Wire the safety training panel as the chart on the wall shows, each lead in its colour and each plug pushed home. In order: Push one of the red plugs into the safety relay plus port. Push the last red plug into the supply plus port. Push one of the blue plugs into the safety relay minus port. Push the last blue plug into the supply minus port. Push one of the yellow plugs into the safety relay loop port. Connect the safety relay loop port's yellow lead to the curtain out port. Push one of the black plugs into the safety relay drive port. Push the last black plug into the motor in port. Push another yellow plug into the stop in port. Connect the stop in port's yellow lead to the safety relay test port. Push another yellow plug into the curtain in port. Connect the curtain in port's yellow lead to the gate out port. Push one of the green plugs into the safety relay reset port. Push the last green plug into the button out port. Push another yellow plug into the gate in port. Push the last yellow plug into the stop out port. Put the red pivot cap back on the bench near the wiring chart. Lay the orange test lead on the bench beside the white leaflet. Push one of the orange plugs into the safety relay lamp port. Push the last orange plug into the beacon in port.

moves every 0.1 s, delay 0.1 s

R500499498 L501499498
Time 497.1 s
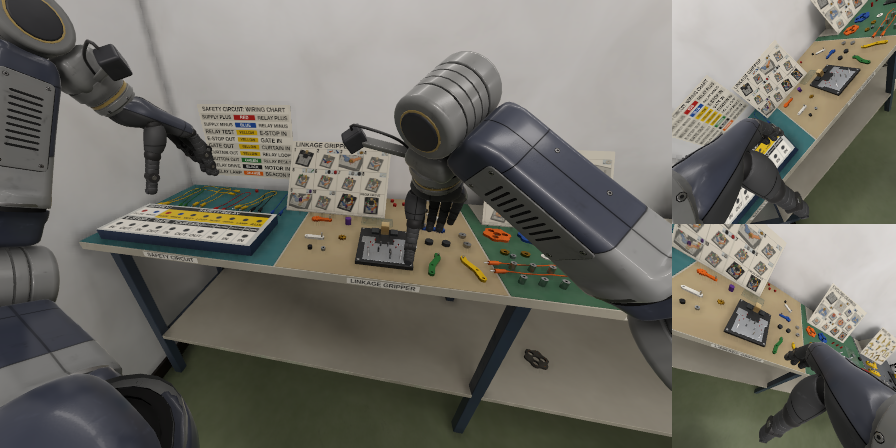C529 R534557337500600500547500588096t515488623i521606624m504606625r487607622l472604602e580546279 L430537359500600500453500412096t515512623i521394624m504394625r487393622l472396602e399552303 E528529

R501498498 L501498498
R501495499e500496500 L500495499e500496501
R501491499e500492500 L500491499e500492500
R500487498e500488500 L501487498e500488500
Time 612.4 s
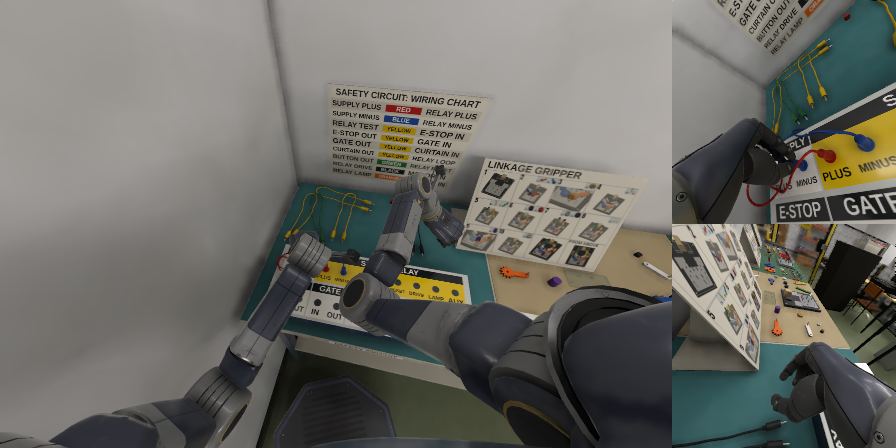C552 R582652359520594527580500440012t515527624i515566626m506543574r490540566l478539560e516615291 L480656340482598500506501400000t515461625i525447626m507449626r490460566l479461559e448632253 E489552

Lt501485495i498507497m499505496r500500497l500500498
Lt501485495i498507497m499506497l501500497
L499501498t502489497i498506498m500504499
L499503498r500500497l501499497
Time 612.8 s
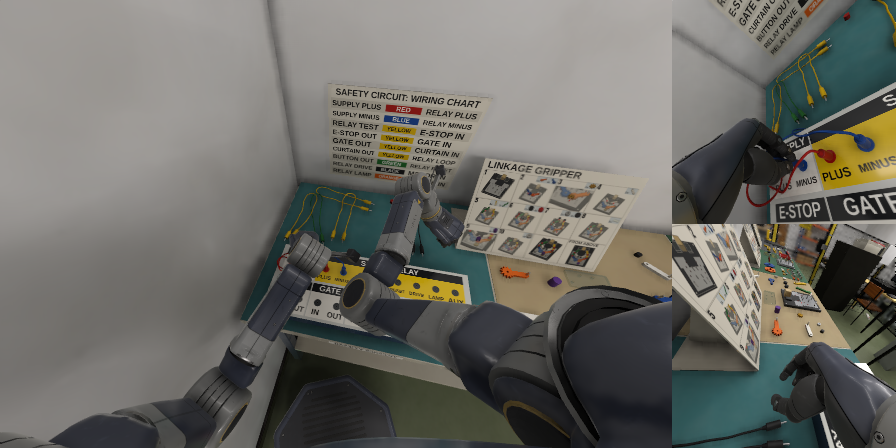C552 R582652359520594527580500440012t515527624i515566626m506543574r490540566l478539560e516615291 L480656340482598500506501400000t514457624i525448626m506452624r490460564l479461557e448632253 E489552

L499507498t502491497i498507498m500502499
L498511497t501489496i498508497m500503498r500500497l500500498
L498515497t501488495r500499497l500500498
L497518497t500491497m500502499l500500498
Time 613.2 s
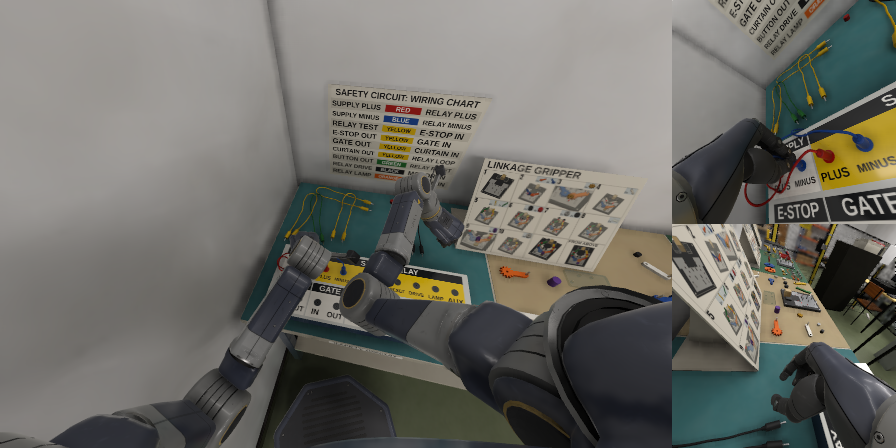C552 R582652359520594527580500440012t515527624i515566626m506543574r490540566l478539560e516615291 L480656340482598501506502400000t516456624i525450626m506453624r490460561l479460554e448632252 E489552

L497520496t500493498i498504499m500501500l500499499
L496523496t500492497i498505498m500502500r500499499
L496522497t501491497r500498499l500499500
L496520497t501490496m500502499
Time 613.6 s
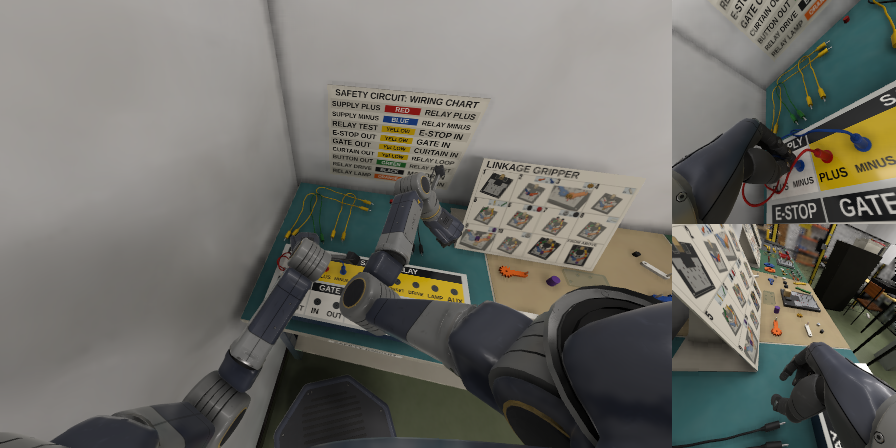C552 R582652360520594527580500440012t515527624i515566626m506543574r490540566l478539560e516615293 L480657341483598503505504400000t515456624i525450625m506453623r490459558l478460553e447633253 E489552

Lt501493497m500501500l500499499
Lt500494498i498504498m500501500r500500501l501500500
hold
Lm500499501l501501502
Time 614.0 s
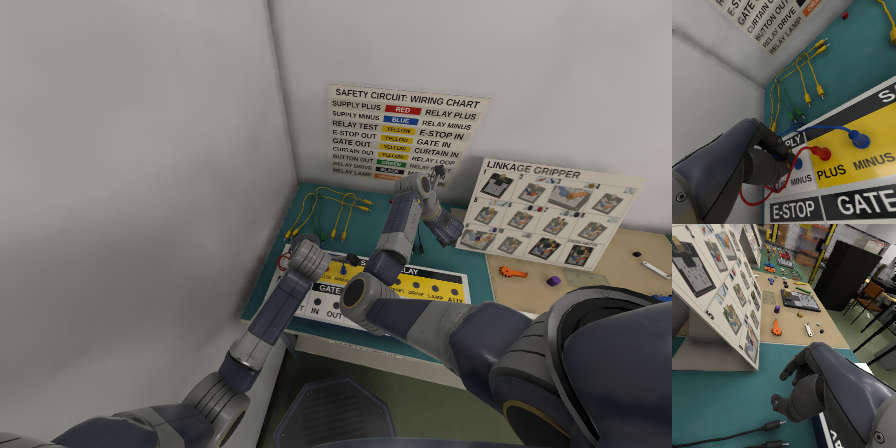C552 R582652360520594527580500440012t515527624i515566626m506543574r490540566l478539560e516615292 L480659340482598502506503400000t515456624i525450625m505454623r490458558l479459552e448633252 E489552

hold
Re509506498
Re517512495 Li498504499r500501501
Re520513495
